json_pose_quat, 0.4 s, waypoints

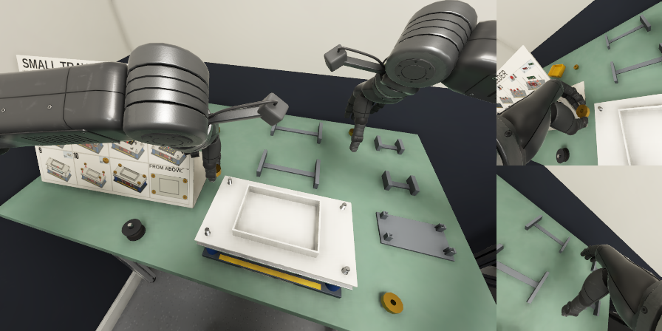R 563 -229 142, -2 0 -100, 97 -26 -2, 96, tips 15 -17 121, 21 110 121, 4 110 124, -12 111 120, -28 107 101. L 451 74 132, -1 1 -100, -99 -14 1, 20, tips 14 -27 124, 24 -63 126, 6 -61 126, -10 -43 56, -22 -42 51. Base. Head 1 35. Camera 180 0 421, 69 1 -72, 1 -100 0
{"right": {"position": [0.563, -0.229, 0.142], "rotation": [0.005, -0.793, -0.609, 0.007], "gripper": 0.096, "thumb": [0.015, -0.017, 0.121], "index": [0.021, 0.110, 0.121], "middle": [0.004, 0.110, 0.124], "ring": [-0.012, 0.111, 0.120], "little": [-0.028, 0.107, 0.101]}, "left": {"position": [0.451, 0.074, 0.132], "rotation": [0.001, 0.756, -0.654, -0.005], "gripper": 0.020, "thumb": [0.014, -0.027, 0.124], "index": [0.024, -0.063, 0.126], "middle": [0.006, -0.061, 0.126], "ring": [-0.010, -0.043, 0.056], "little": [-0.022, -0.042, 0.051]}, "base": [0.000, 0.000, 0.000], "head": [0.013, 0.609]}

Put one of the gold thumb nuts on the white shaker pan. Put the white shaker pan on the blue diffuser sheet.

{"right": {"position": [0.640, -0.297, 0.136], "rotation": [0.001, -0.793, -0.609, 0.000], "thumb": [0.015, -0.017, 0.120], "index": [0.021, 0.111, 0.122], "middle": [0.004, 0.110, 0.123], "little": [-0.029, 0.110, 0.098]}, "left": {"position": [0.454, 0.042, 0.120], "rotation": [0.000, 0.793, -0.610, -0.003], "gripper": 0.005, "thumb": [0.017, -0.043, 0.120], "index": [0.022, -0.051, 0.122], "middle": [0.006, -0.056, 0.124], "little": [-0.021, -0.041, 0.052]}}
